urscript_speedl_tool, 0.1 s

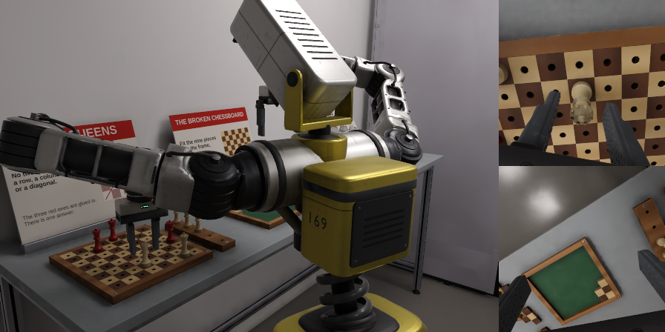R 84 174 1146, 0 100 0, -86 0 -51, 110. L -250 419 923, 0 100 0, -86 0 -51, 44. Base. Camera 488, 0 23 97, 100 0 0

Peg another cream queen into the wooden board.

speedl(in_tool([0.000, 0.000, 0.000, 0.00, 0.00, 0.00]), a=5) # right
rq_move(0) # right
speedl(in_tool([-0.022, -0.031, -0.155, 0.00, 0.00, 0.00]), a=5) # left
rq_move(152) # left
set_base([0.000, 0.000, 0.00])
